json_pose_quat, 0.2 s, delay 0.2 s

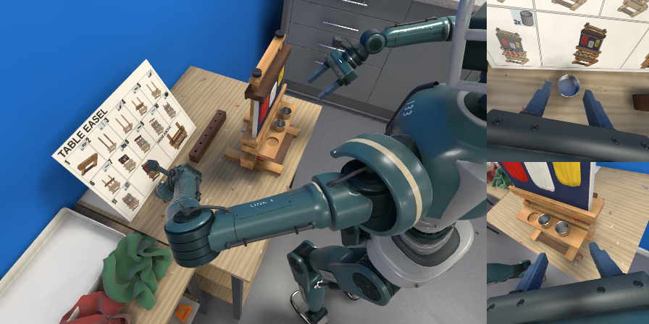R 468 -80 203, 21 70 -68, 96 -28 0, 70. L 493 481 42, 53 20 -82, 36 -93 0, 54. Base. Camera -62 572 921, 47 -33 -82, -55 -83 1
{"right": {"position": [0.468, -0.080, 0.203], "rotation": [0.238, -0.732, -0.552, -0.320], "gripper": 0.070}, "left": {"position": [0.493, 0.481, 0.042], "rotation": [0.053, -0.938, -0.175, -0.293], "gripper": 0.054}, "base": [0.000, 0.000, 0.000]}

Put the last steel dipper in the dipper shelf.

{"left": {"position": [0.502, 0.484, 0.028], "gripper": 0.053}}
